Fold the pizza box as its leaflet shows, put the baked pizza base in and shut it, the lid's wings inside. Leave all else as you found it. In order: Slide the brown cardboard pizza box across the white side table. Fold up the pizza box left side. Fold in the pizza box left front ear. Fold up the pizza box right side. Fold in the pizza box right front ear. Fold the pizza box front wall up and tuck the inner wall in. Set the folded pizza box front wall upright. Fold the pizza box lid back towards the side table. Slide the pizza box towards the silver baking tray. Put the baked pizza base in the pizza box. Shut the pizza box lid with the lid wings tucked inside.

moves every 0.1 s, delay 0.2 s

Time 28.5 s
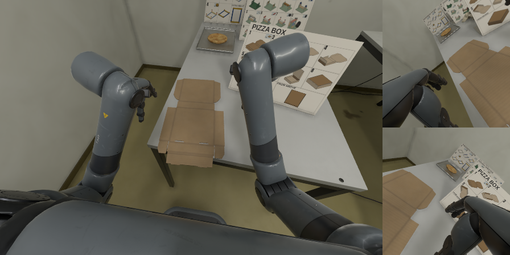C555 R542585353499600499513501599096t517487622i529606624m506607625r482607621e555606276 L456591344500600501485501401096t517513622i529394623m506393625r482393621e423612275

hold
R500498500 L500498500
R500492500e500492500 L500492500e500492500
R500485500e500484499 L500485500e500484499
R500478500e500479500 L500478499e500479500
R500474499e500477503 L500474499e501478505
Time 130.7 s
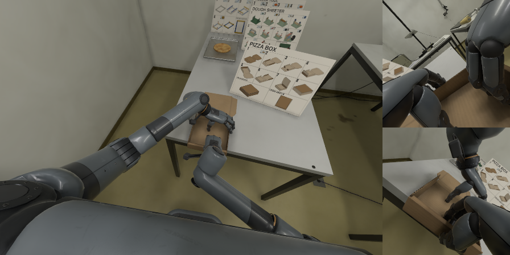C555 R516650331502600510522490597019t517538622i526574624m506574624r485572621e572616238 L533650360523597496404523517096t517511622i529399624m506393625r482393621e442600302

Rt502514495i499492498m500496499
Rt502515494i499491498m500496499
Rt502516494i499490498m500495499r500497499
Rt502517493r500496499
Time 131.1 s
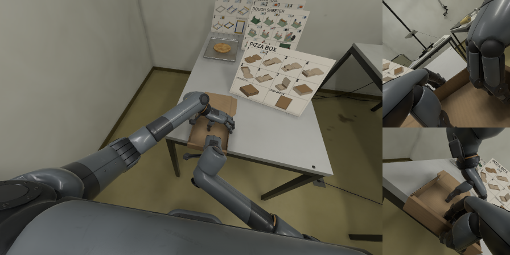C555 R516650331502600510522490597017t517539622i526572624m506573624r485571621e572616238 L533650360523597496404523517096t517510622i529399624m506393625r482393621e442600302

Rt503518493i499491498
Rt503519493i499490498m500496499
Rt503519492i499490497r500497500
Rt503520491i499489497m500495498
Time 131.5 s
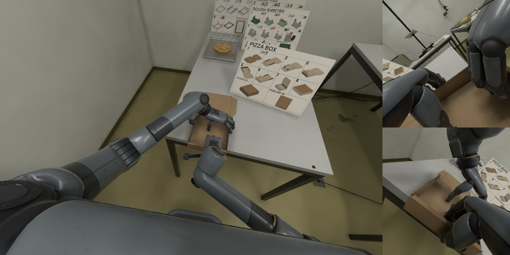C555 R516651331502600509522490597013t517540622i526570624m506570624r485569620e572616238 L533650360523597497404523517096t517511622i529399624m506393625r482393621e442600302

Rt503521491i499488497r500496499
Rm500495499r500496499
Rm500496499 Lt501498500
Lt502498500
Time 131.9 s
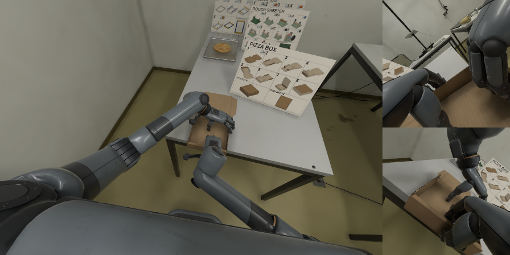C555 R515651331502600509522491597010t517542622i525568624m506569623r486568621e572616238 L533650360523597497404523517096t516511622i529399624m506393625r482393621e442600302

hold
hold
hold
hold
hold
hold
Lt502498501
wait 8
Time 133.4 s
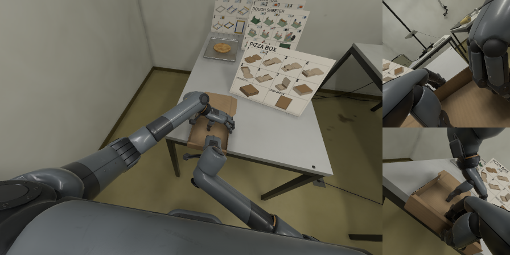C555 R515651331502600509522491597009t517542622i525568624m506568623r486568620e572616238 L533650360523597497404523517096t517510622i528400625m506393625r482393621e442600302

hold
hold
Lt503498500
hold
hold
Rt503520491
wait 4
Lt501498500
hold
Lt501498501
R501500503498500500500
R501500503497500501500t503519491
hold
hold
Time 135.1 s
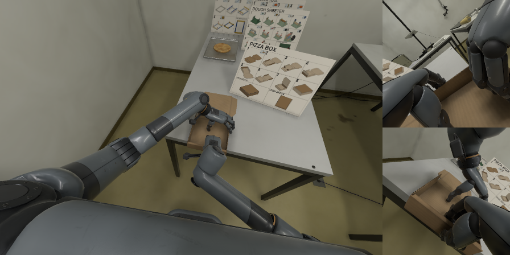C555 R515651331501600507522492597009t517542622i525568624m506568623r486567620e571617239 L533650360523597497404523517096t518510622i528400625m506393625r482393621e442600302

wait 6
Lt500498500
Ri500489496
Ri500489496r500496499
Rr500496499
Ri500489497r500497499
Rt503519492i500489497r500497499
Ri500489497r500497499
Ri500489497r499497499
Ri500489497r499497499
R502501503498501500500i500489497r499497499
R502502503496501501500i500489497r499497499
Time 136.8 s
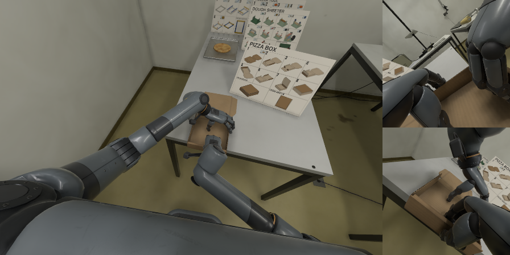C555 R515651331501600507522493597009t517542622i525568624m506568623r486567620e571617239 L533650360523597497404523517096t517510622i528400625m506393625r482393621e442600302

R502503504493501501500i500489497r499497499e498499508
R502504504490500502500i500489497m500497500r499497500e497499511
R502506504489500503500i500489497r499498500
R502507503488500503500t503520491i500490497m500498500r499498500
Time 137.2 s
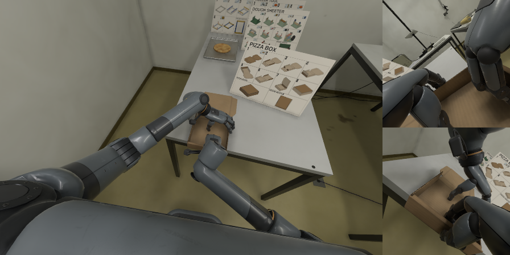C554 R515651331499600500523501597009t517542622i525567624m506568623r486567620e570617241 L533651360523597497404523517096t517510622i528400625m506393625r482393621e442600302

R502508503487500502500i500490497r499498500
R502510503486501502500i500490497r499498500
R502510503486501503500t503521490i500491498r499498500
R502511502489500502500
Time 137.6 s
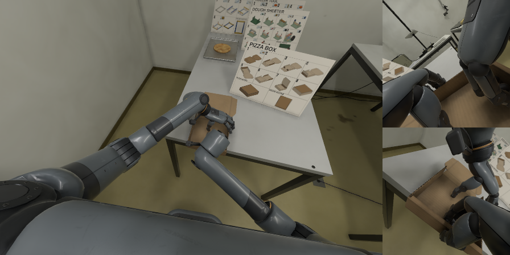C554 R515651332495599484522517596009t517541623i525566623m506567623r486566620e568617246 L533651360523597497404523517096t517510621i528400625m506393625r482393621e443600302

R502512500493500501500
R501513499t504525488m500497499r500498500
R501513499
Lt501498501
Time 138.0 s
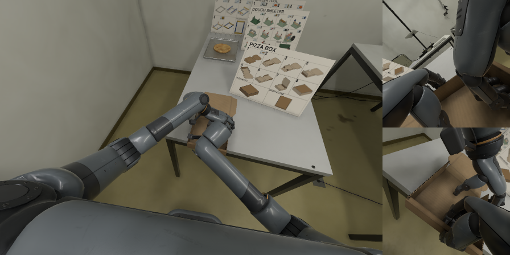C554 R516651332492596474522527594010t517539623i525565622m506567623r486565620e565617250 L533651360523597497404523517096t517510621i528400625m506393625r482393621e443600302

hold
hold
Lt502498500i499509502
hold
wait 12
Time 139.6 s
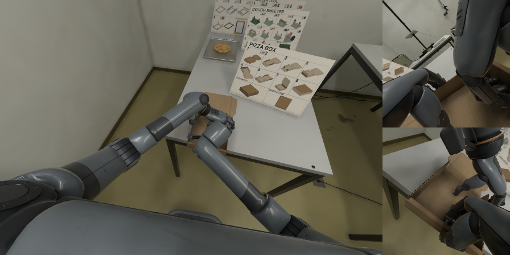C554 R515651332492596474522527594010t517539623i525565622m506567623r486565620e565617250 L533651360523597497404524517096t518509621i528400625m506393625r482393621e443600302

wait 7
Lt501499501
hold
hold
hold
hold
Lt501499500
hold
hold
hold
hold
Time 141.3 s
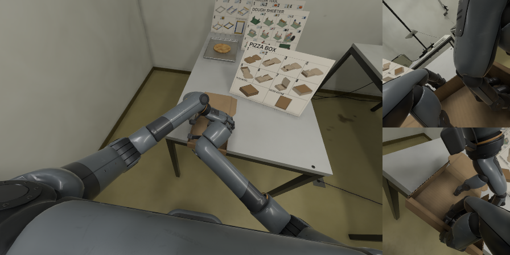C554 R515651332492596474522527594010t517539623i525565622m506567623r486565620e565617250 L533651360523597497404524517096t517510622i528400625m506393625r482393621e443600302

hold
hold
hold
hold
hold
hold
hold
hold
hold
hold
hold
hold
hold
hold
hold
hold
hold
hold
hold
Lt500499500
hold
hold
hold
hold
hold
hold
hold
hold
hold
hold
Lt501499500
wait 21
R501511498501500499500
R501509496505500498500
R501507495508500497500
R500506495510500496500
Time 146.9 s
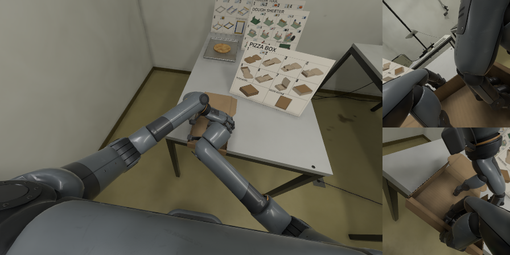C554 R515651332493597477522524595009t517540622i525565622m506567623r486565620e565617249 L533651360523597497404524517096t517510621i528400625m506393625r482393621e443600302

R500505495511500497500
R500504496509500498500t503521491i499489498m500496499
R500503498505500498500i499488497m500495498r500495499
hold
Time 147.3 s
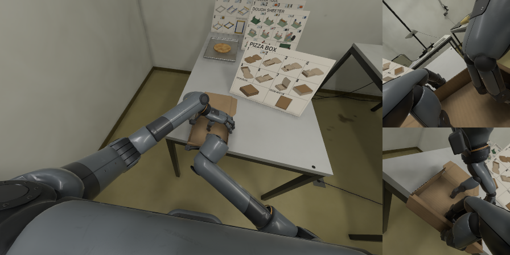C555 R515651330497600494522507597007t517544621i525567623m506568623r486567621e568617243 L533650360523597496404524517096t518510621i528400625m506393625r482393621e442600302

Ri499486496m500493498r501494498
hold
hold
hold
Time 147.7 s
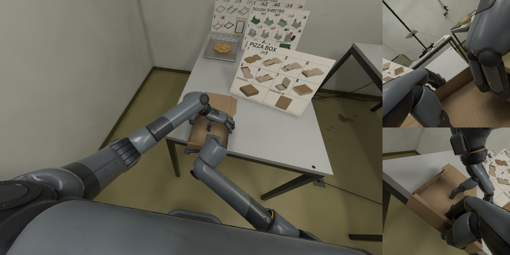C555 R515651330498600497522503597004t517546621i525566623m506567623r486566621e569617241 L533651360523597496404524517096t518510621i528400625m506393625r482393621e442600301

hold
hold
hold
Lt500498501
hold
hold
Lt499498500
hold
hold
Rt503517492i499487496
hold
hold
hold
hold
hold
hold
hold
Rt502516493
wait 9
Lt499498501
R501503501498500500500
R502505502493500501500
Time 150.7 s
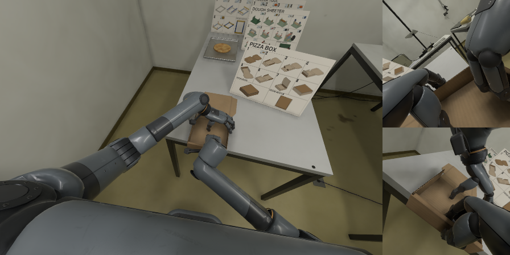C555 R515651330498600497522504597004t517545621i525565623m506566623r486566621e569617241 L533651360523597496404523517096t518510621i528400625m506393625r482393621e442600302

R502506502489501502500
R502507502488501503500e495500512
R502509502488500502500
R502510501489500502500
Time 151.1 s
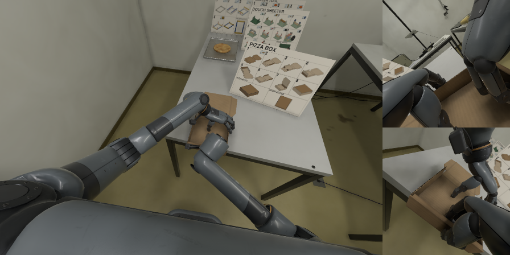C554 R515651331496599487522513597004t517544622i525565623m506565623r486565620e568617243 L533651360523597497404523516096t517509622i528400625m506393625r482393621e443600302

R502511500491500501500
R502512500494500501500
R502512499495500500500t504523489i499491498m500498500r500499500
Lt499499500
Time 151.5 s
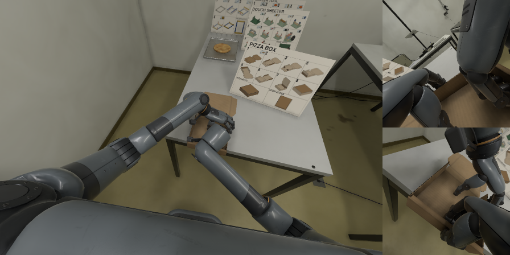C554 R515651331493597476522525594004t516543622i525563623m506564622r486563620e566617248 L533650360523597497404523516096t517509622i528400625m506393625r482393621e443600302

hold
hold
hold
hold
hold
Lt500499500
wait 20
Lt501499500
hold
hold
hold
hold
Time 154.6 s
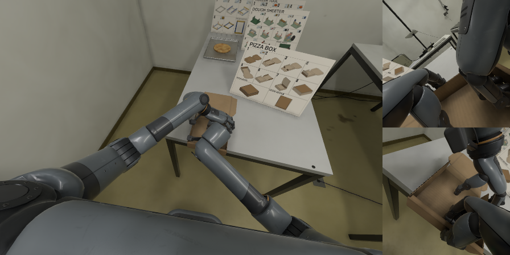C554 R515651331493597475521526594004t516543622i525564623m506564622r486564620e565617249 L533650360523597497404523517096t517510621i528400625m506393625r482393621e443600302

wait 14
R501513499496500501500
R501514499494500501500
R501514499494500501500
R502514499495500500500
hold
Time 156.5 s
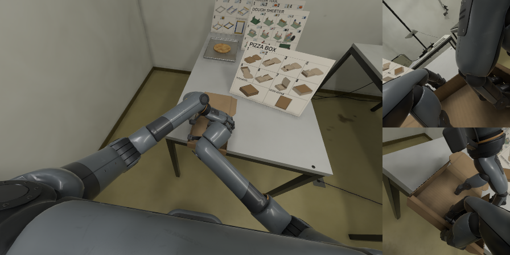C554 R515651332492596473521528594005t516543622i525564623m506564622r486564620e565617250 L533650360523597497404523517096t517510621i528400625m506393625r482393621e442600302

R501514499496500500500
hold
hold
hold
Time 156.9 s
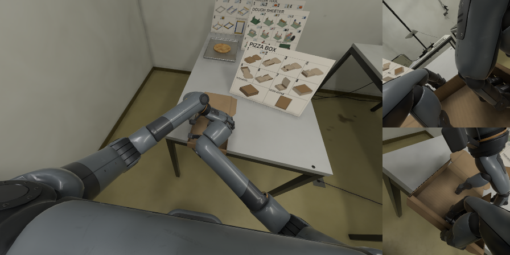C554 R515652332491595470521531593005t516543622i525563623m506564622r486564620e564616251 L533650360523597497404524517096t517510621i528400625m506393625r482393621e443600302

hold
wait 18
R501508498499500499500 L497506501
R501504498501500499500 L498501501
R501504498 L499492502
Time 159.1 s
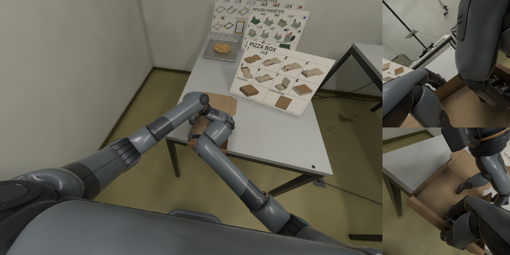C554 R515652332491595470521531593005t516543622i525563623m506564622r486564620e564616251 L533650360523597497404523517096t517510621i528400625m506393625r482393621e442600302

L500479504500500500500t499502501
L493465509t499504500
R501504500 L481460513
R497504503499498499500 L465474514i501490498
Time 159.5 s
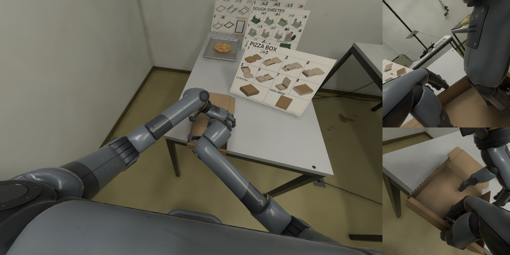C555 R515651330492596472521529593005t516543622i525564623m506565623r486565620e565617248 L532644360523597496404523516094t517510622i528408626m506393625r482393621e442599302

R493504507499496499500 L452492513i501486497
R490504509499494500500 L445501512i501487497
R490504510499494500500 L445502513
R493504514499496500500 L446502512
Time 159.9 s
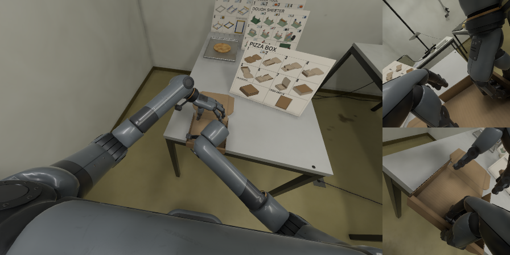C555 R513651333494596472518529594005t516543622i525564623m506565623r486564620e564616251 L516635366523597497404523517096t517513622i529398625m506393625r482393621e432597304

R497504519e502493521 L447503509499499501500
R499504522499499500500e508490525 L453504493500497503500
R500504520499499500500e505491521 L462505475500494504500
R500504511 L474507458500491506500
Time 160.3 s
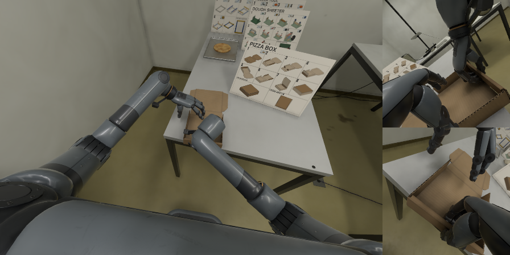C555 R511651339495596471513529595005t516543622i525564623m506565623r486564620e564614257 L493635370523597497404523515096t517513622i529394624m506393625r482393621e421596301

L484507454500491506500
L493505469500495504500
hold
L501501501499500500500
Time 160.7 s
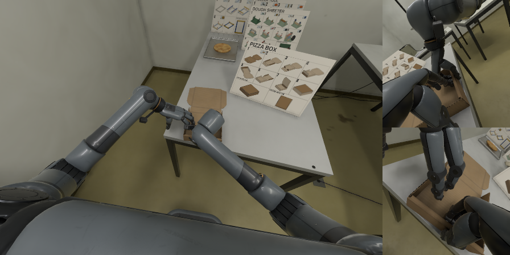C555 R511651344495596471512529595005t516543622i525564623m506565623r486565620e565612263 L482638353515599500401515504096t517513622i529394624m506393625r482393621e406600284

hold
hold
hold
hold
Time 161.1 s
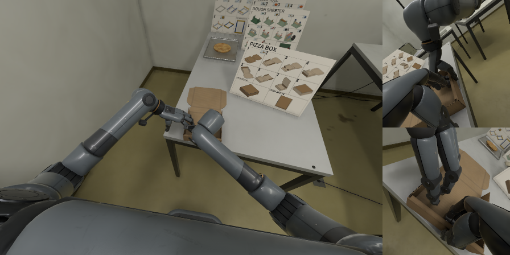C555 R511651343495596471512529595005t516543622i525564623m506565623r486565620e565612263 L482638352515599500401515503096t517513622i529394624m506393625r482393621e404601282

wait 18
Ri499490497m500496499r500497500
hold
hold
L500507500
L500514500
L500515500
L500512501
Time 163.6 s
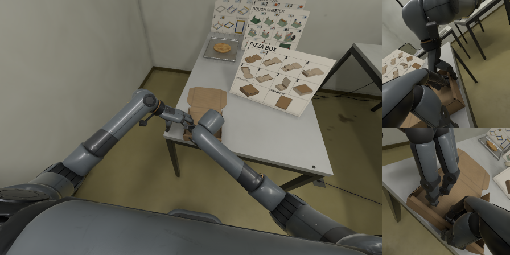C555 R511651344495596472512529595005t516543622i525564623m506565623r486564621e565612263 L482640352515599500401515503096t517513622i529394624m506393625r482393621e404601282

L500510501
L500508500
L500508500
L500508500
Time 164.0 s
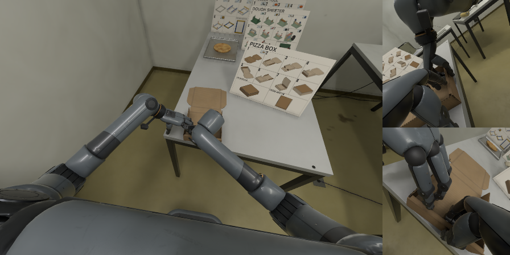C555 R511651344495596472512529595005t516543622i525564623m506565623r486564621e565612263 L482645352515599500401515503096t517513622i529394623m506393625r482393621e405602281

L500508500
L500508499
Rt505522490r500496499
L501506498500501502500i500504501
